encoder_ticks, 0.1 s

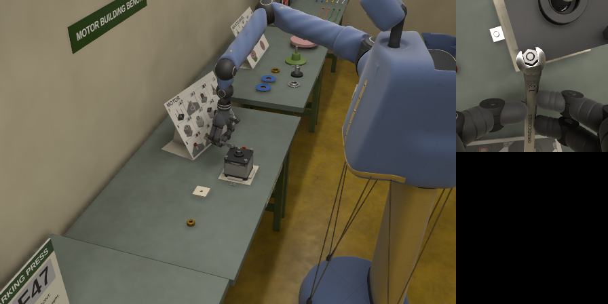R joints 100 37 -113 113 -68 -1 105, 699 -151 110, 5 6 -100, 50 87 7, 6, tips 0 -16 159, 15 13 160, -15 13 160. Torso joints 752. Base. Camera 417 1676 1319, 11 -82 -56, -99 -14 0
3187,2471,765,3339,1276,2031,3238,6,0,-16,159,15,13,160,-15,13,160,752,0,0,2048

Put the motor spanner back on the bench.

3186,2469,765,3328,1277,2039,3214,0,0,-5,152,15,3,155,-15,4,155,752,0,0,2048
